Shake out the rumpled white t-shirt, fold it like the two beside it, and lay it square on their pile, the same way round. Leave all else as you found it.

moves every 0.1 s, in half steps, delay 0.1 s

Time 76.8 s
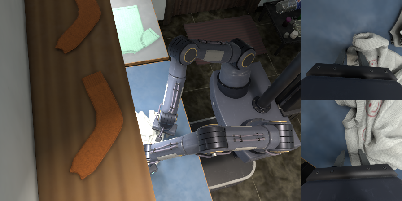C564 R539866379499600500405499532042e549741420 L519866336500600500452500588038e570747333

R504502501499500499497
L507508496499498496497
R503502500500500500497
L507510496499500499497
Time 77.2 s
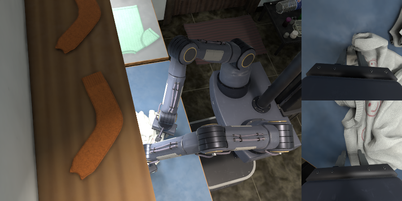C564 R539866379499600499405500532037e548741420 L519866336500600500452500588033e570747333

R506502500500500497497
L507508496497500497497
R504502501501500499497
L508510497497500497497
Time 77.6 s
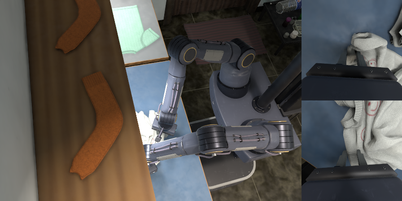C564 R539866379500600500405500532031e548741420 L519866336499600500452500588028e570747333

R506502500499500499497
R504502499499500499500 L508508497499498496497
R503502500500500500497
L507510496500500497497
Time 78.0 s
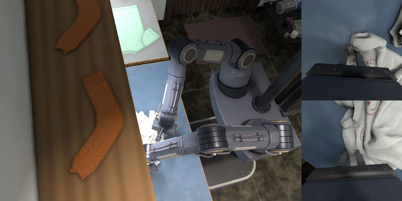C564 R539866379499600500405500533026e549741420 L519866336500600500452500588023e570747333

R506502500500500497497
L507508496497500497497
R504502501500500500497
R504502501500500500500 L508510497499500499497
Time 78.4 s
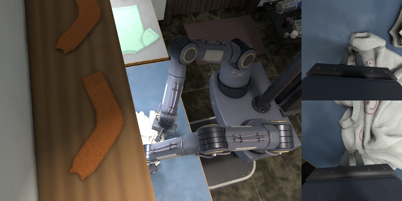C564 R539866379500600500405500533020e548741420 L519866336500600500452500588019e570747333

R504502501501500499497
L508510497499498496497
R503502500499500499497
L507510496500500497497
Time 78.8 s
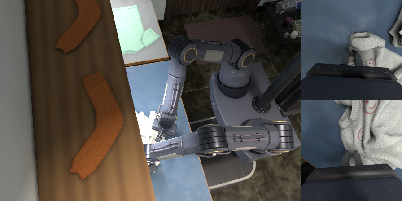C564 R539866379499600500405499533015e549741420 L519866336500600500452500588015e570747333

R506502500500500500497
L507510496497500497497
R503502500501500499497
L508510497499500499497
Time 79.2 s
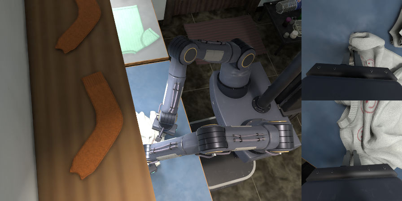C564 R540866379499600500406499533009e549741420 L519866336500600500452500588012e570747333

R503502500499500499497
hold
hold
R504502501501500499507
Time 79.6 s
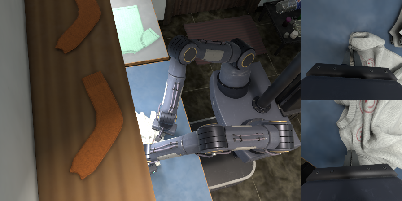C564 R539866379500600499406500533002e548741420 L519866336499600500452500588010e570747333

hold
R503502500500500500490 L508510497499498496495
L508508497499498496495
L508510497500500497495
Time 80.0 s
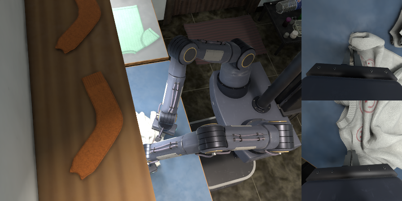C564 R539866379500600500406500533002e548741420 L519866336500600499452500588010e570747333

hold
hold
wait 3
R504486501501504499500 L506492497500496497500
R506468503501508499500 L506474497500490497500
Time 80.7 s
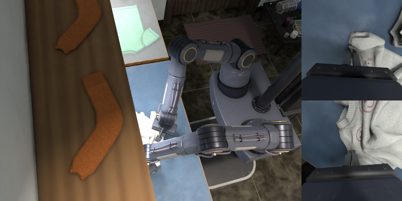C564 R539866379500600500406500533002e549741420 L519866336500600500452500588005e570747333

R508446503500514500500 L501448501499484499490
R513432504500518500500 L499428504500482500500
R517424503499518499500 L499420507501486501500
R517426500497516494500e517460542 L501426510504492504500
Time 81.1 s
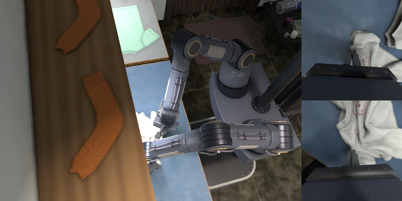C564 R541856379500600500409500542002e552733424 L519856336501600500443501582005e573740334

R518428499496516493500e515466547 L500428514506498506500
R521428501494518491500 L496424518504500507500
R521428501494516491500 L496424521506502509500
R517428500494516491500 L496426521507502507500
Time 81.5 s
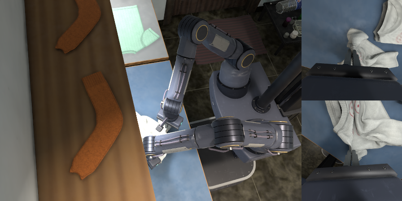C564 R545839379504600496415505553002e557724433 L519839339496600503441496581004e580729334

R518426499494516491500 L494426520507502507500
R520428500494516491500 L496426521507502507500
R521428501493516493500 L500426520507502507500
R520426503494516491500 L500424517507502507500
